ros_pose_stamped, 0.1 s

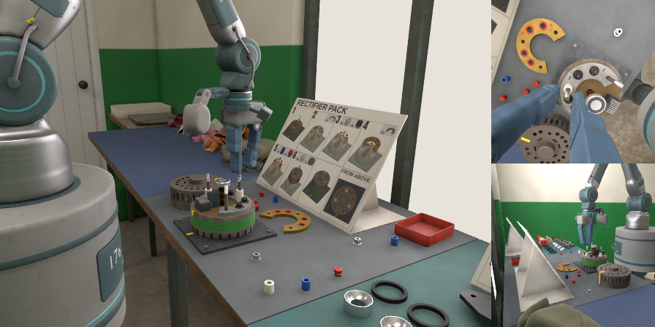R 402 228 146, 0 0 -100, -83 -56 1, 22. Camera 328 -631 399, 10 96 -27, 99 -11 0
pose: {position: {x: 0.4023, y: 0.2284, z: 0.1462}, orientation: {x: 0.883, y: -0.470, z: -0.001, w: 0.003}}
gripper: {position: 0.0223}

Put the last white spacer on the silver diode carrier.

pose: {position: {x: 0.4030, y: 0.2217, z: 0.1498}, orientation: {x: 0.878, y: -0.478, z: -0.001, w: 0.003}}
